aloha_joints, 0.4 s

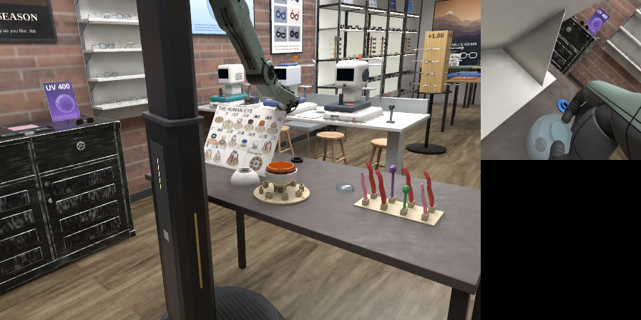R joints -27 35 37 40 -75 -102, 512 370 865, -1 2 -100, -46 89 3, 20, tips 22 28 129, 23 82 131, 8 53 90, -14 49 80. Torso joints 835. Base. Camera -512 -1084 1314, 49 82 -29, 85 -52 -4
[-0.479, 0.602, 0.642, 0.699, -1.314, -1.781, 0.17, 0.022, 0.028, 0.129, 0.023, 0.082, 0.131, 0.008, 0.053, 0.090, -0.014, 0.049, 0.080, 0.835, 0.000, 0.000, 0.000]

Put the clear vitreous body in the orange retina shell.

[-0.479, 0.585, 0.690, 0.694, -1.338, -1.762, 0.03, 0.023, 0.043, 0.124, 0.025, 0.068, 0.125, 0.008, 0.052, 0.084, -0.014, 0.049, 0.075, 0.835, 0.000, 0.000, 0.001]
